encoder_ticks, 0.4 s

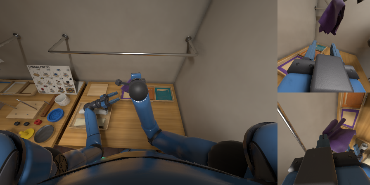R joints -40 23 137 -31 -105 103, 513 6 423, 84 6 -53, -53 -3 -85, 3. L joints 22 5 88 101 -93 -88, 509 153 242, 32 -93 18, -95 -33 -3, 49. Torso joints 715. Base. Camera 104 -2 832, 59 -2 -80, -3 -100 0
1587,2306,3602,1692,855,3218,3,2298,2103,3054,3194,994,1050,49,715,0,0,2048

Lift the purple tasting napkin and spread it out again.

1582,2350,3610,1678,810,3190,0,2222,2015,3090,3335,1148,937,51,715,0,0,2048
